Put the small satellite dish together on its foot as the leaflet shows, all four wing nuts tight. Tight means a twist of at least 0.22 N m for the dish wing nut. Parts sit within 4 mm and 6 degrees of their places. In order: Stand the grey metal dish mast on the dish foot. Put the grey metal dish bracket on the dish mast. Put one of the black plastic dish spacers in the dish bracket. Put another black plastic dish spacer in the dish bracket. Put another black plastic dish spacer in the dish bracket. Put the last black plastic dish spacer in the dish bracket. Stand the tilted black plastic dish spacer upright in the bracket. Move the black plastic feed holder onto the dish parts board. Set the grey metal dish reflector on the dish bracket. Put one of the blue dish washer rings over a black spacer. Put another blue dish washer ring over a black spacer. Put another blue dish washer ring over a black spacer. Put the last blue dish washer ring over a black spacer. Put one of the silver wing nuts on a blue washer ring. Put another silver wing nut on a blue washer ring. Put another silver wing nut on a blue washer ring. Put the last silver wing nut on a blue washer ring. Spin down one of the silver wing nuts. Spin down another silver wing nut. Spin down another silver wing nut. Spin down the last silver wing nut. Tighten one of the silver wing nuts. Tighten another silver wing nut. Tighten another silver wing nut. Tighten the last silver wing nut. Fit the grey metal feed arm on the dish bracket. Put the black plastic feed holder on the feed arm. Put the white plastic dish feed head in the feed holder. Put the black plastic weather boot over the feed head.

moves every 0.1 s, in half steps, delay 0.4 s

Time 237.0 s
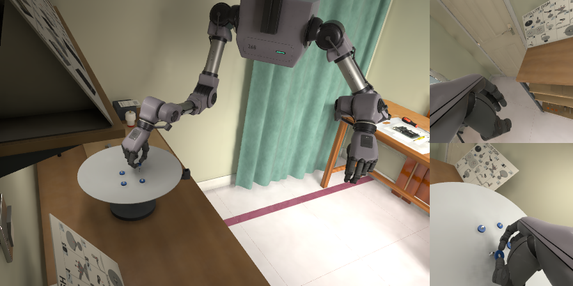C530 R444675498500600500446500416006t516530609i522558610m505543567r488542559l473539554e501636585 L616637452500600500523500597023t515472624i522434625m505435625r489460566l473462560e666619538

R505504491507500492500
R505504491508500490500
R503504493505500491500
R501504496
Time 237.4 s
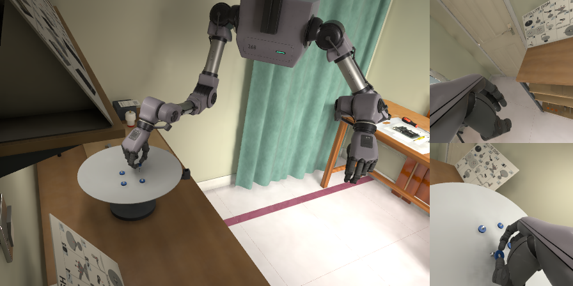C530 R444675498502600501446502416006t516530609i522558610m505543567r488542559l473539554e501636585 L616637452500600500523500597023t515472624i522434625m505435625r489460566l473462560e666619538

R500504500
R500506500
R496506499
R494508498
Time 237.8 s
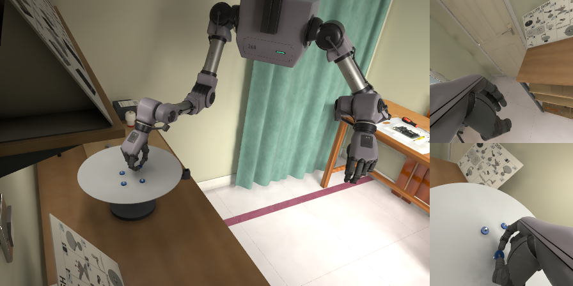C530 R445676496508600505446508416006t516530609i522558610m505543567r488542559l473539554e499634581 L616637452500600500523500597023t515472624i522434625m505435625r489460566l473462560e666619538

R498510499
R500510500
R502512501
R500510500
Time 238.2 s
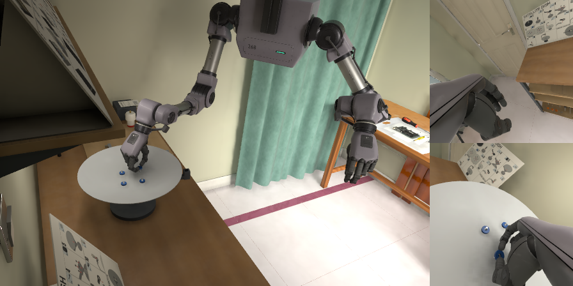C530 R445677496508600505446509416006t516530609i522558610m505543567r488542559l473539554e499634581 L616637452500600500523500597023t515472624i522434625m505435625r489460566l473462560e666619538

R500508500
hold
hold
hold
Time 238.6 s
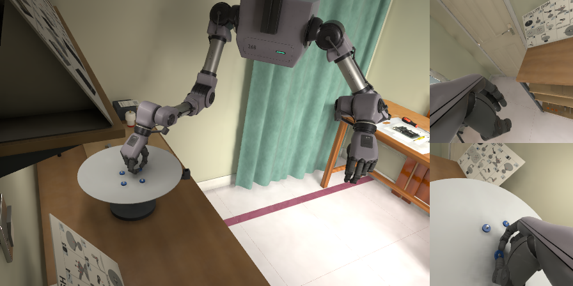C530 R445680496508600505446509416006t516530609i522558610m505543567r488542559l473539554e498634581 L616637452500600500523500597023t515472624i522434625m505435625r489460566l473462560e666619538

Rt500502499i500498499
Rt500499500i500499500
Ri500501500
Rt500499500
Rt500499500i500503500
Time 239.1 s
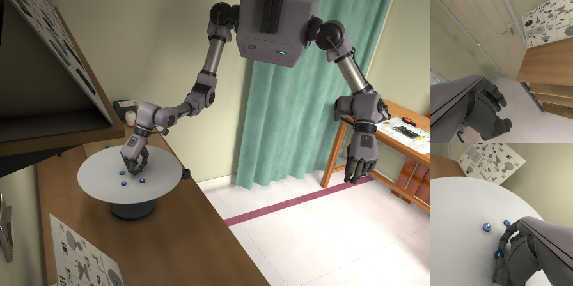C530 R445680496508600505446508416006t516530609i522558610m505543567r488542559l473539554e499634581 L616637452500600500523500597023t515472624i522434625m505435625r489460566l473462560e666619538

Rt500496500i501507500m500500504r500499503l500499503
Rt500494500i501508500m500500505r500499505l500499504
Rt500496500m500500506r500499505l500499504
Rt500499500
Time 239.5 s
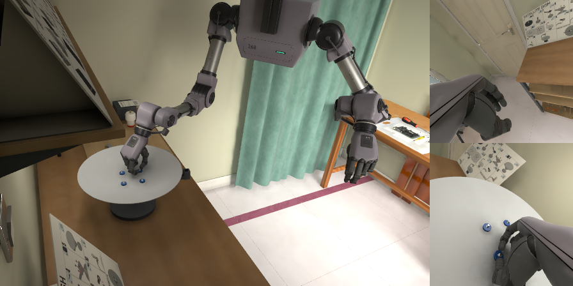C530 R445680496508600505446508416007t516529609i522558610m505543567r488542559l473539554e499634581 L616637452500600500523500597023t515472624i522434625m505435625r489460566l473462560e666619538

Ri500501500r500500502
R500488500m500500501l500500501
R500466500
R500454500
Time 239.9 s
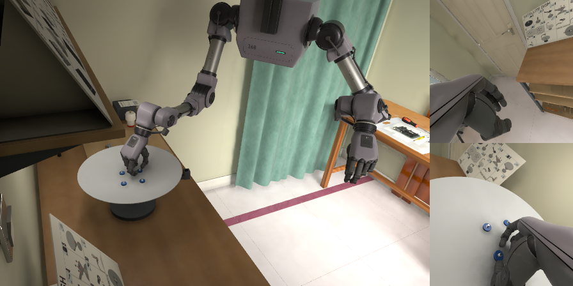C530 R445680496508600505446508416016t516524609i523567610m505543573r489540564l473537558e499634581 L616637452500600500523500597023t515472624i522434625m505435625r489460566l473462560e666619538

R498458499
R499470497
hold
R500496500
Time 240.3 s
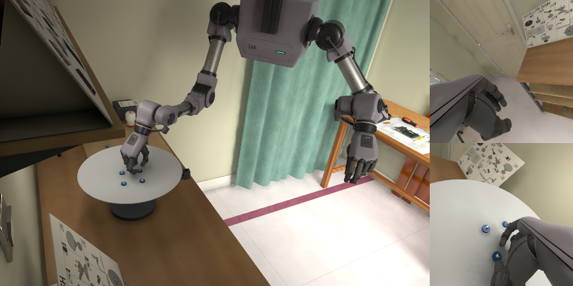C530 R445677496507600505446508416015t516525609i523567610m505543574r489540566l473537559e499634581 L616637452500600500523500597023t515472624i522434625m505435625r489460566l473462560e666619538

hold
hold
Rt500500501i500502502
Rt500494508i501509510
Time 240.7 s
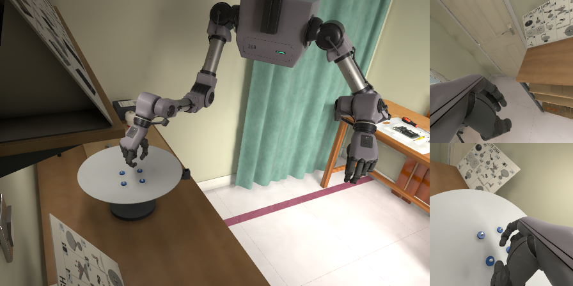C530 R444670496507600505446508416015t516525609i523567610m505543574r489541566l473537559e498633580 L616637452500600500523500597023t515472624i522434625m505435625r489460566l473462560e666619538

Rt499481515i502523516
Rt500471514i503529513
Rt500471506i502524504
Ri501514499
Rt500491498
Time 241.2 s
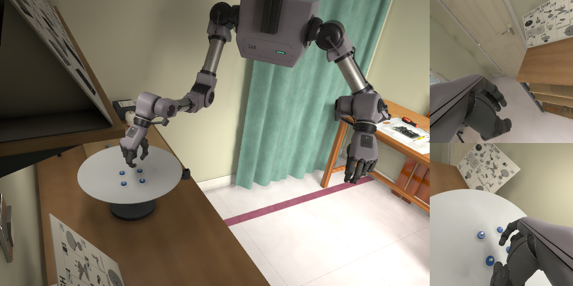C530 R444670496508600505446508416022t515522614i523574617m505543574r489541566l473537559e498633580 L616637452500600500523500597023t515472624i522434625m505435625r489460566l473462560e666619538

Rt500496499
hold
hold
hold
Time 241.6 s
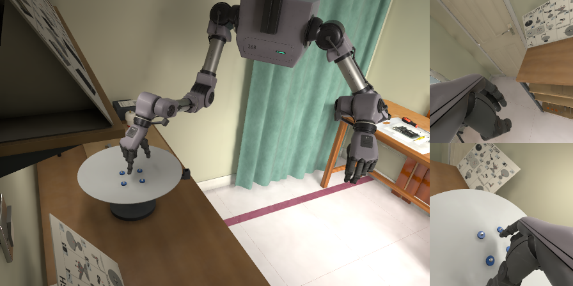C530 R444670496508600505446508416067t515491624i526602626m505543574r489541566l473537559e498633580 L616637452500600500523500597023t515472624i522434625m505435625r489460566l473462560e666619538

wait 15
R510490531500496500500t500504501i500496501
R518478565500494500500t500506501i500495501
R525472593503492499500t500509501i499492501
R528468607502488501500t500508500i499493500
R528472613502484501500t500509500i499492500
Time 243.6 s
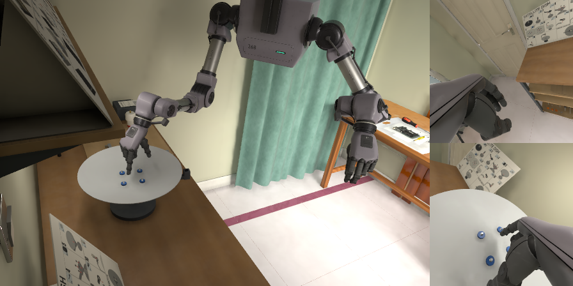C530 R445670496508600505447508416071t515488623i526604625m505543574r489541566l473537559e498633580 L616637452500600500523500597023t515472624i522434625m505435625r489460566l473462560e666619538

R528480619502482501500t500510500i499491500
R526494623501476503500t500511500i499490500
R525512621500468504500t500511500i499489500
R518542607500462504500t500511500i499489500
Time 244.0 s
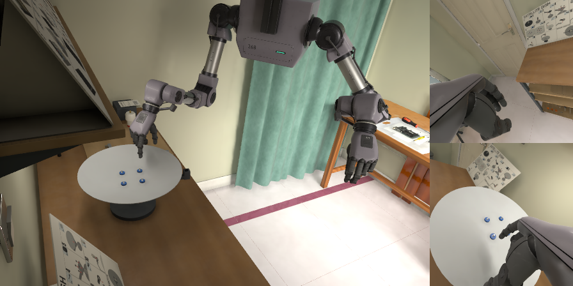C530 R450664517506600506453508412056t515498624i525595626m505543574r489541566l473537559e500639596 L616637452500600500523500597023t515472624i522434625m505435625r489460566l473462560e667619538

R506572592499458502500t500511500i499489500
R495598571494458498500t500509500i499489500
R485612556493458497500t500508500i499489500
R485612539491466496500t500507500i500494500
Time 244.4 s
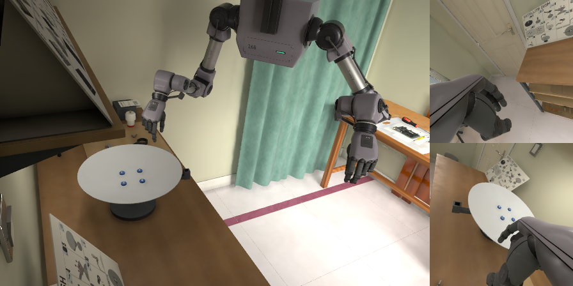C530 R456664542501600507471507405037t515511624i524582626m505543574r489541566l473537559e496640627 L616637452500600500524500597023t515472624i522434625m505435625r489460566l473462560e667619538

R486608527490474498500t500508500i500494500
R493586514492484499500t500501500i500495499
R498562506t500502499i499492498m500500497r500500497l500500498
R500532500t500501500i500499500m500500501r500499500l500500501
